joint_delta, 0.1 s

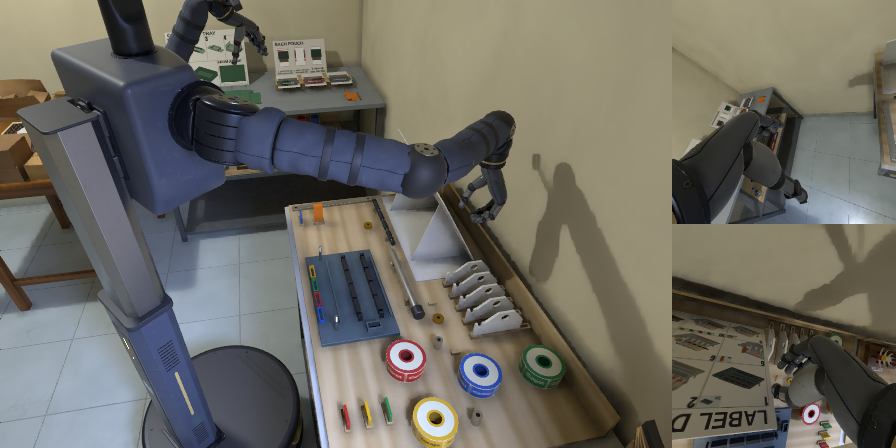R joints 71 57 -74 61 76 -87 67, 558 -478 257, -29 47 -84, 33 -77 -54, 23, tips 15 28 125, 21 66 126, 4 66 125, -12 66 122, -27 69 109. L joints 52 39 -13 115 46 -115 28, 528 295 481, 0 0 -100, -100 0 0, 96, tips 15 12 123, 21 -106 124, 4 -106 125, -13 -107 122, -28 -104 102. Torso joints 846. Base. Camera -305 -808 891, 58 53 -62, 67 -75 -1

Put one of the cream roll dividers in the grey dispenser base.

R500503499503498499493499t500500500i500500499m500499501r500499500l500499500 L500500500500500500500500 B500500500
